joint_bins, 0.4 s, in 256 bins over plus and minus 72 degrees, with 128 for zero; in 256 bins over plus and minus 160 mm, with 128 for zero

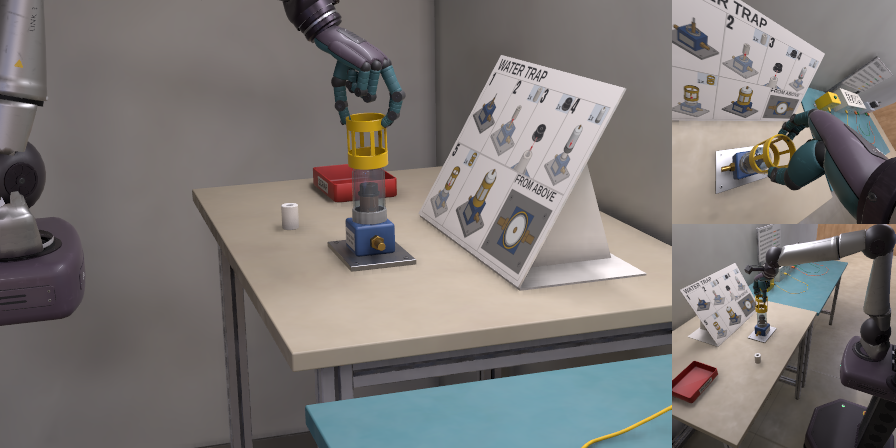R joints -28 15 -25 91 -23 49 54, 581 1 213, 0 0 -100, 80 -60 0, 50, tips 16 14 124, 24 79 125, 6 80 125, -10 42 56, -22 41 51. Torso joints 597. Base. Camera 137 -1566 494, 23 94 -26, 97 -25 -3

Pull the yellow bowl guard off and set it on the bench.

133 126 128 121 132 134 118 93 127 128 128 128 128 129 128 128 128 128 129 128 128 128 128 128 128 128 128
